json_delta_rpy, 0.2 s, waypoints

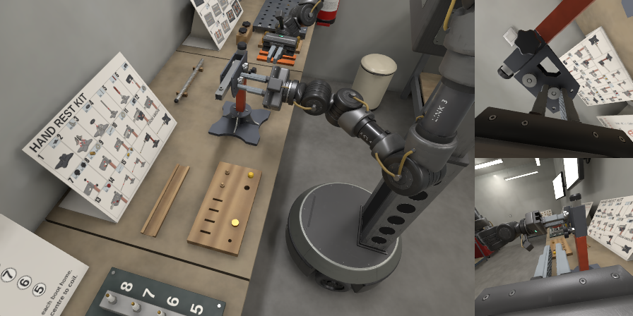R 468 -10 226, 1 100 0, 100 -1 1, 10. L 508 171 251, 100 0 0, 1 79 -61, 22. Base. Camera 295 856 771, 20 -61 -77, -95 -33 1

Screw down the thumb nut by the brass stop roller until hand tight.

{"right": {"position": {"x": 0.2, "y": -0.2, "z": -0.1}}, "left": {"position": {"x": 0.3, "y": 0.0, "z": -0.1}, "rotation": {"roll": 0.7, "pitch": -0.1, "yaw": 0.0}, "grip": 0.30}, "base": {"forward": 0.1, "left": 0.0, "turn_left": 0.0}}
